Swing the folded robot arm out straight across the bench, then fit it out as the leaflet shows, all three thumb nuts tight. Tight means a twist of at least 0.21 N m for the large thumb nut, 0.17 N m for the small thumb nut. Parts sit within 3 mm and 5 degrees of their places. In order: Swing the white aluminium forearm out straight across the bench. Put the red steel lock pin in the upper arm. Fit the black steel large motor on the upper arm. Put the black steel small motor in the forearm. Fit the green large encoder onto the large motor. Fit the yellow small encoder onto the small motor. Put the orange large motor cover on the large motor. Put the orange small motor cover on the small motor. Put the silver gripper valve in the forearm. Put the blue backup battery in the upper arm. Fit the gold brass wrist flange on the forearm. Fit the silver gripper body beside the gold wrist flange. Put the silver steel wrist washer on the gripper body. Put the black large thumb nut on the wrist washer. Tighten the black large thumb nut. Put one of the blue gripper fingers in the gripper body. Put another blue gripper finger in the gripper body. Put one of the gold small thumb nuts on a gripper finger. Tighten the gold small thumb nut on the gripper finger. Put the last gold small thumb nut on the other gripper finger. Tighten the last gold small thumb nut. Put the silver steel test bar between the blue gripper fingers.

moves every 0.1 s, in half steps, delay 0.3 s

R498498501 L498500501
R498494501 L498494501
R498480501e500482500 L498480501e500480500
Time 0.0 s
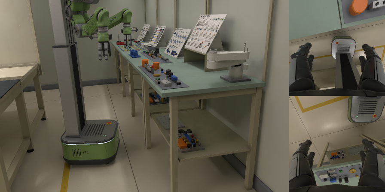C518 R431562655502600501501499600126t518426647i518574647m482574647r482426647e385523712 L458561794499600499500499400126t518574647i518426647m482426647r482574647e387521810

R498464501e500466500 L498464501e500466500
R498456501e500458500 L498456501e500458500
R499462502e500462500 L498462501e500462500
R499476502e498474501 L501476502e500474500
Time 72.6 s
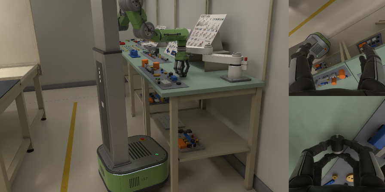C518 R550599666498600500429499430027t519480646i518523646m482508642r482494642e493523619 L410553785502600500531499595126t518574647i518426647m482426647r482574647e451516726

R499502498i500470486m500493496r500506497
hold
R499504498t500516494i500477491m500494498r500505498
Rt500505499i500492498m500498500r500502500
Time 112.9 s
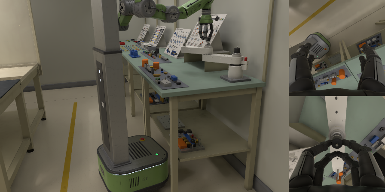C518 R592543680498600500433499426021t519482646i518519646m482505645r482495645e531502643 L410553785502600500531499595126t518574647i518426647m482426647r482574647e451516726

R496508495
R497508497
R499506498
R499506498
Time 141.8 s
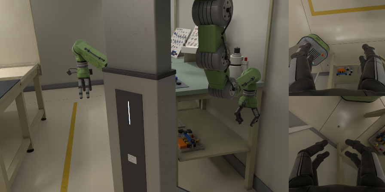C518 R626648568500600502418499558043t519470647i518530646m482530646r482470647e573581510 L406606598501600501488499599126t518574647i518426647m482426647r482574647e468569561

R499544498e500544500 L499544498e500544500
R500540500e500544500 L499542498e500542500
R499542498e500544500 L501542498e500544500
R501542498e500544500 L499542498e500544500
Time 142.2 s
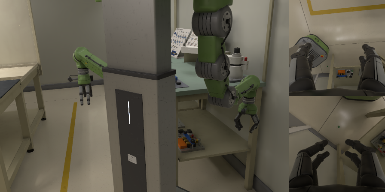C518 R626657568500600502418499558043t519470647i518530646m482530646r482470647e573590510 L406615598501600501488499599126t518574647i518426647m482426647r482574647e468578562

R499544498e500544500 L499544498e500544500
R500542500e500544500 L499542498e500544500
R500544500e500544500 L499544498e500544500
R499544498e500544500 L499542498e500544500
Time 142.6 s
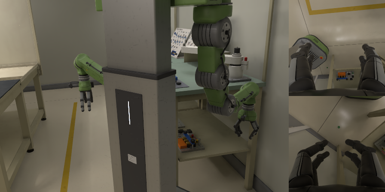C518 R626666567500600502418499558043t519470647i518530646m482530646r482470647e573600510 L406625598501600501488499599126t518574647i518426647m482426647r482574647e468587561

R499542498e500544500 L499542498e500544500
R499542498e500544500 L499542498e500544500
R500542500e500544500 L500544500e500544500
R500542500e500544500 L500542500e500544500
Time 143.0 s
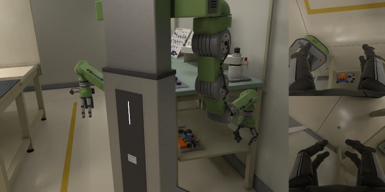C518 R626676568500600502418499558043t519470647i518530646m482530646r482470647e573609510 L406634597501600501488499599126t518574647i518426647m482426647r482574647e468597561

R499542498e500544500 L499542498e500544500
R499542498e499544498 L499542498e500542500
R499540498e500544500 L499540498e500540500
R500534500e500542500 L499534498e500538500
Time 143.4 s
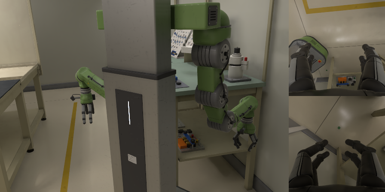C518 R626685568500600502418499558043t519470647i518530646m482530646r482470647e573618510 L406643598501600501488499599126t518574647i518426647m482426647r482574647e468606562

R502528499e500538500 L499526498e500532500
R502520499e500526500 L501520498e500524500
R499512498e500516500 L501514498
R499506498 L499508498
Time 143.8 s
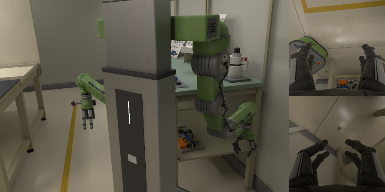C518 R626693568500600502418499558043t519470647i518530646m482530646r482470647e573627510 L406651598501600501488499599126t518574647i518426647m482426647r482574647e468614562

hold
hold
L500500500
hold
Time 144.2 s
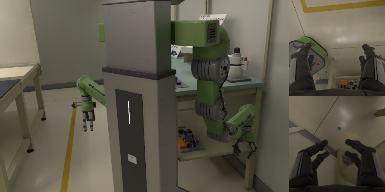C518 R626694567500600502418499558043t519470647i518530646m482530646r482470647e573629510 L406653597501600501488499599126t518574647i518426647m482426647r482574647e468616562

hold
R500502500 L499502498
R500508500e500508500 L499508498e500506500
R499516498e499518498 L499514498e500514500
R499522498e499526498 L499522498e500524500
R499530498e500532500 L499530498e500532500
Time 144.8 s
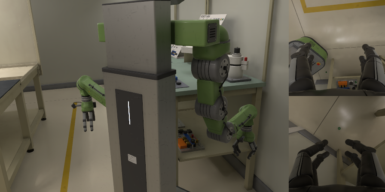C518 R626695568500600502418499558043t519470647i518530646m482530646r482470647e573630510 L406654598501600501488499599126t518574647i518426647m482426647r482574647e468617562

R500536500e500536500 L499538498e500538500
R500544500e500538500 L500544500e502544499
R500550500e500540500 L500550500e502548499
R499548498e500542500 L499548498e502546499
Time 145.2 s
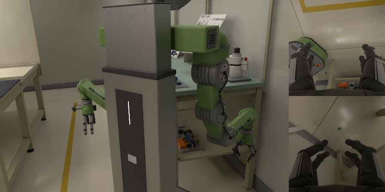C518 R626702567500600502418499558043t519470647i518530646m482530646r482470647e573636510 L406660597501600501488499599126t518574647i518426647m482426647r482574647e468623562

R499542498e499542498 L499540498e500542500
R500538500e499542498 L499538498e500540500
R500542500e500542500 L500542500e500542500
R500540500e500542500 L500542500e500542500
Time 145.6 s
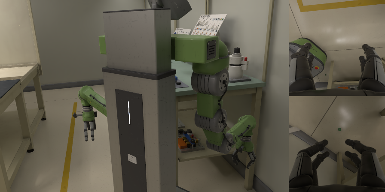C518 R626712567500600502418499558043t519470647i518530646m482530646r482470647e573645510 L406670597501600501488499599126t518574647i518426647m482426647r482574647e468633561

R499540498e499542498 L499540498e500542500
R499540498e499542498 L499542498e500542500
R499542498e500542500 L499542498e500542500
R500540500e500542500 L500538500e500540500
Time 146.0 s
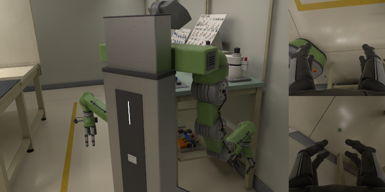C518 R626721568500600502418499558043t519470647i518530646m482530646r482470647e573654510 L406679598501600501488499599126t518574647i518426647m482426647r482574647e468642562

R500540500e500542500 L502540499e500542500
R500540500e500542500 L501542498e500544500
R500540500e500542500 L499540498e500542500
R500542500e500542500 L499542498e500542500
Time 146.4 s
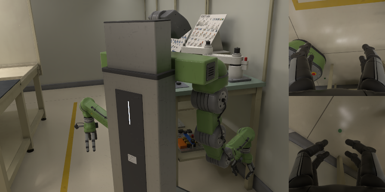C518 R626730567500600502418499558043t519470647i518530646m482530646r482470647e573663510 L406688598501600501488499599126t518574647i518426647m482426647r482574647e468651561

R500542500e500542500 L500542500e500542500
R499540498e499542498 L500540500e500540500
R499542498e499542498 L500542500e500542500
R499542498e500542500 L499542498e500544500
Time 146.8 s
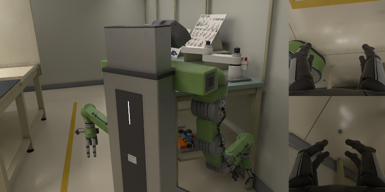C518 R626739568500600502418499558043t519470647i518530646m482530646r482470647e573672510 L406697597501600501488499599126t518574647i518426647m482426647r482574647e468660561

R500538500e500542500 L499538498e500540500
R500540500e500542500 L499540498e500540500
R500542500e500542500 L500542500e500544500
R500540500e500542500 L500538500e500542500
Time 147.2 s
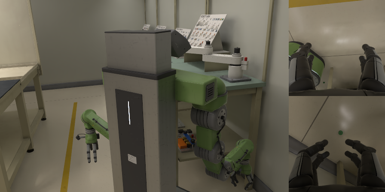C518 R626747567500600502418499558043t519470647i518530646m482530646r482470647e573681510 L406706597501600501488499599126t518574647i518426647m482426647r482574647e468668561

R500542500e500542500 L500542500e500542500
R500542500e500542500 L499542498e500542500
R500540500e499542498 L499540498e500542500
R500538500e499542498 L500538500e500542500
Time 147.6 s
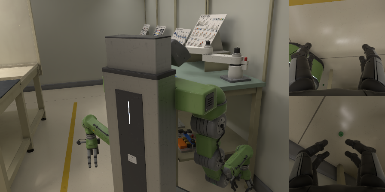C518 R626756567500600502418499558043t519470647i518530646m482530646r482470647e573690510 L406715597501600501488499599126t518574647i518426647m482426647r482574647e468677561

R499540498e499542498 L500542500e500542500
R499542498e500542500 L500542500e500542500
R500542500e500542500 L499542498e500542500
R500540500e500542500 L499540498e500540500
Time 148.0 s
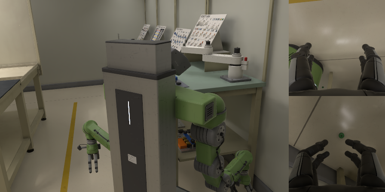C518 R626765567500600502418499558043t519470647i518530646m482530646r482470647e573699510 L406724598501600501488499599126t518574647i518426647m482426647r482574647e468686561

R500534500e500540500 L500536500e500538500
R500528500e500538500 L500528500e498532501
R500520500e500530500 L500520500e498524501
R500512500e500518500 L499512498e500516500
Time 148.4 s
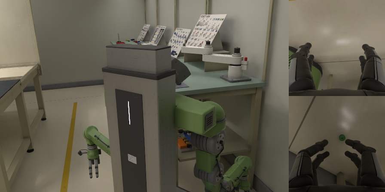C518 R626774567500600502418499558043t519470647i518530646m482530646r482470647e573707510 L406732597501600501488499599126t518574647i518426647m482426647r482574647e468695561

R500506500
hold
L500500500
hold
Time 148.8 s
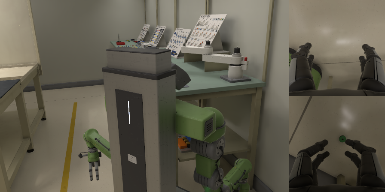C518 R626777567500600502418499558043t519470647i518530646m482530646r482470647e573712510 L406735597501600501488499599126t518574647i518426647m482426647r482574647e468699562

hold
R498514509
R497532518500502500500
R494544524
R493550527
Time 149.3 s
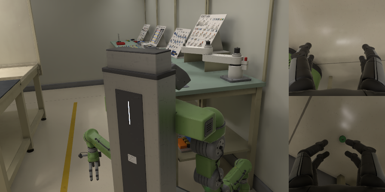C518 R626778568500600502418499558043t519470647i518530646m482530646r482470647e574712510 L406735597501600501488499599126t518574647i518426647m482426647r482574647e468699562

R495548526
R496544524
R498538513
R499532504
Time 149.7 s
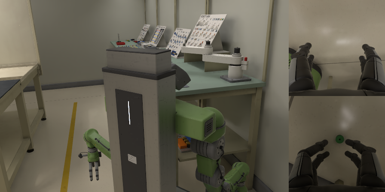C518 R625788574500600501419499558043t519470647i518530646m482530646r482470647e576711515 L406735597501600501488499599126t518574647i518426647m482426647r482574647e468699562

R498526501
R500518500
R500510500
hold
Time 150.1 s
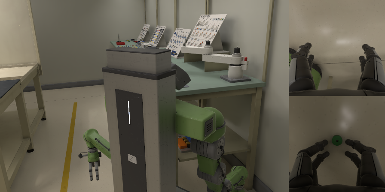C518 R624796575500600502419499558043t519470647i518530646m482530646r482470647e578710517 L406735597501600501488499599126t518574647i518426647m482426647r482574647e468699562

hold
R499490498
R499480498
R500482500
hold
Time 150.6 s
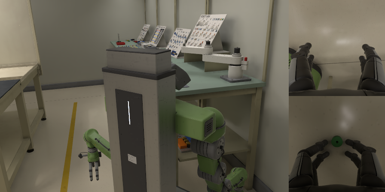C518 R624797575500600502419499558043t519470647i518530646m482530646r482470647e577710517 L406735597501600501488499599126t518574647i518426647m482426647r482574647e468699562

hold
hold
hold
hold
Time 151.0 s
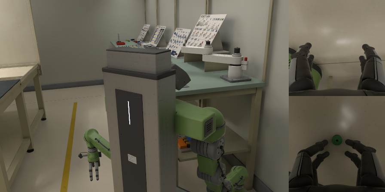C518 R624794575500600502419499558043t519470647i518530646m482530646r482470647e577710517 L406735597501600501488499599126t518574647i518426647m482426647r482574647e468699562

R501500502
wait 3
Rt500498501i500503501m500502501r500497501
Rt500487503i500513503m500513503r500487503
Rt500472503i500529503m500528503r500471503
Rt500463500i500534501m500534501r500466501
Rt500471497i500532497m500532497r500468497
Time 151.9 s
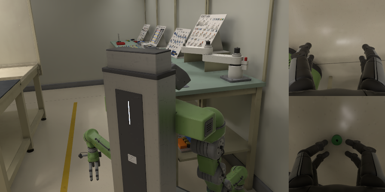C518 R624794576500600502419499558050t519467648i518533648m482533648r482467648e577710517 L406735597501600501488499599126t518574647i518426647m482426647r482574647e468699562

Rt500484497i500520496m500520496r500480496
Rt500492497
Rt500495499i500504499m500504499
Rt500496499
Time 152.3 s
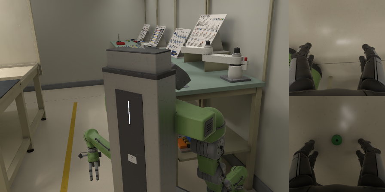C518 R624794576500600502419499558124t519430648i518570648m482570648r482430648e577710517 L406735597501600501488499599126t518574647i518426647m482426647r482574647e468699562

Rt500512500i500494500m500494500r500506500
Ri500488500m500488500r500511500
Rt500512500i500488500m500488500r500512500
Rt500507500i500489500m500489500r500511500
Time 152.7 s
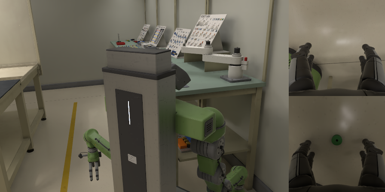C518 R624794576500600502419499558126t519427647i518573647m482573647r482428647e577710517 L406735597501600501488499599126t518574647i518426647m482426647r482574647e468699562

Rt500506500i500489500m500489500r500511500
Ri500489500m500489500r500511500
Rt500505500i500489500m500489500r500511500
Rt500506500i500489498m500489498r500511498
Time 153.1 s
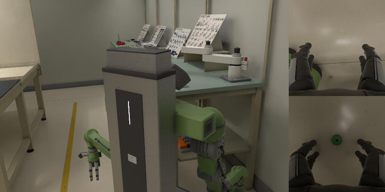C518 R624794576500600502419499558100t519442647i518558647m482557647r482442647e577710517 L406735597501600501488499599126t518574647i518426647m482426647r482574647e468699562

Rt500507500i500489494m500489494r500512494
Rt500508500i500488489m500488489r500512489
Rt500508498i500487486m500487486r500513486
Rt500509494i500489489m500489489r500511489
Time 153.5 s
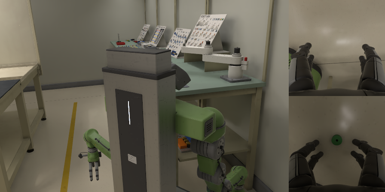C518 R624794576500600502419499558078t519449647i518544645m482543645r482457645e577710517 L406735597501600501488499599126t518574647i518426647m482426647r482574647e468699562

Rt500509491i500497494m500497494r500503494
Rt500509488i500497498m500498498r500502498
Rt500511489m500498500r500501500
Rt500508496i500497499m500497499r500503499
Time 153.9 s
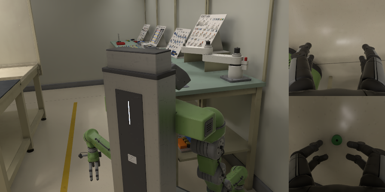C518 R624794576500600502419499558053t519460642i518530631m482530631r482471631e577710517 L406735597501600501488499599126t518574647i518426647m482426647r482574647e468699562

Rt500500505i500493498m500493498r500507498
Rt500496503i500499500m500499500r500501500
Rt500500496
Rt500504493m500503501
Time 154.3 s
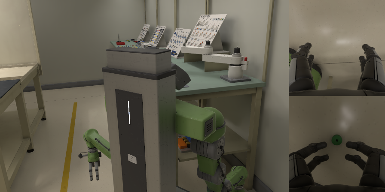C518 R624794576500600502419499558042t519470635i518527630m482527630r482473630e577710517 L406735597501600501488499599126t518574647i518426647m482426647r482574647e468699562

hold
Rt500499499i500499499m500499499r500501499
Rt500501500i500501500m500501500r500499500
hold
hold
Rt500501500
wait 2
R500510500
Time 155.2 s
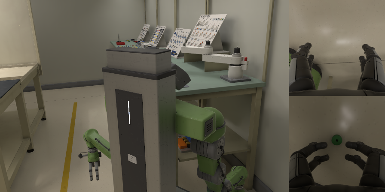C518 R624794576500600502419499558040t519472631i518528631m482528631r482472631e577710517 L406735597501600501488499599126t518574647i518426647m482426647r482574647e468699562

R500522500
R498526501
R498524501
R500518500
R498512499
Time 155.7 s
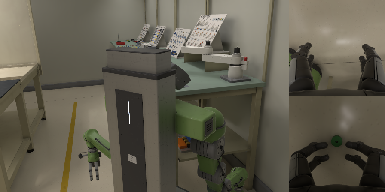C518 R624798576500600502419499558040t519472631i518528631m482528631r482472631e578709518 L406735597501600501488499599126t518574647i518426647m482426647r482574647e468699562

hold
R500500500
hold
hold
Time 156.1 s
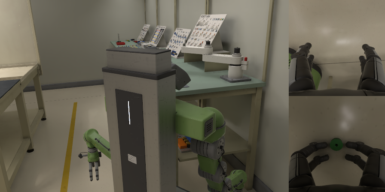C518 R624801576500600502419499558040t519472631i518528631m482528631r482472631e579709519 L406735597501600501488499599126t518574647i518426647m482426647r482574647e468699562

Rt500505500i500495500m500495500r500505500
hold
Ri500495500m500495500r500505500
Rt500502500i500495500m500495500r500505500
Rt500502500i500495500m500495500r500505500
Rt500502500i500495500m500495500r500505500
Rt500501500i500498500m500495500r500505500
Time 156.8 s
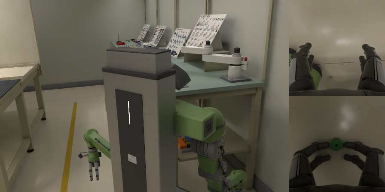C518 R624801576500600502419499558031t519476631i518523630m482524630r482476631e579709519 L406735597501600501488499599126t518574647i518426647m482426647r482574647e468699562

Rt500498500i500501500m500495500r500505500
Rm500495500r500505500
Rm500495500r500505500
Rm500495500r500505500
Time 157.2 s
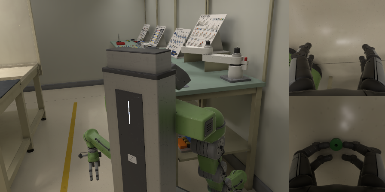C518 R624801576500600502419499558027t519477631i518520631m482518630r482482631e579709519 L406735597501600501488499599126t518574647i518426647m482426647r482574647e468699562

Rm500495500r500505500
Rm500495500r500505500
Rm500495500r500505500
Rm500495500r500505500
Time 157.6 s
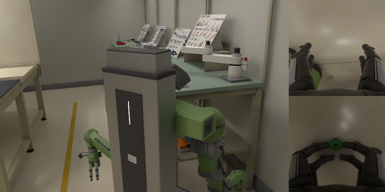C518 R624801576500600502419499558030t519476631i518521631m482512631r482488631e579709519 L406735597501600501488499599126t518574647i518426647m482426647r482574647e468699562

Rt500503500i500499500m500498500r500502500
Rt500507499i500495498m500497498r500503498
Rt500509498i500492497m500494496r500506496
Rt500509497i500490496m500492495r500508495
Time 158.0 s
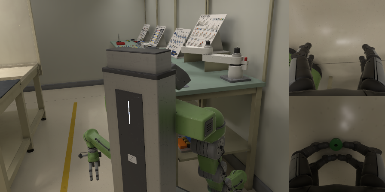C518 R624801576500600502419499558030t519476631i518521631m482507631r482493631e579709519 L406735597501600501488499599126t518574647i518426647m482426647r482574647e468699562

Ri500490496
Ri500489496m500492496r500508496
Rt500507497
hold
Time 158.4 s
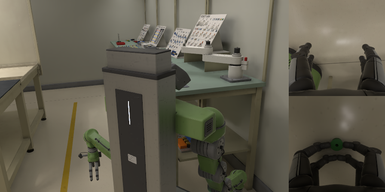C518 R624801576500600502419499558024t519480631i518521630m482506630r482494630e579709519 L406735597501600501488499599126t518574647i518426647m482426647r482574647e468699562

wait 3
R500496500
R500494500
R501488502
R500484500
R500482500
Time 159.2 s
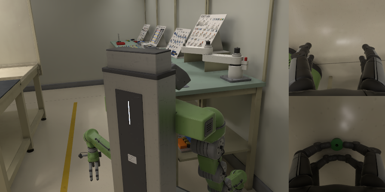C518 R624800576500600502419499558024t519480631i518520631m482506630r482494630e579709519 L406735597501600501488499599126t518574647i518426647m482426647r482574647e468699562

R500482500
R500482500
R499484498
R500490500
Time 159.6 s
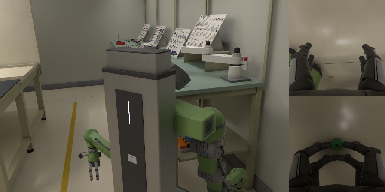C518 R624797576501600502419499558024t519480631i518520631m482506630r482494630e578710518 L406735597501600501488499599126t518574647i518426647m482426647r482574647e468699562

hold
hold
R502478491500490500500
R505458482500476500500
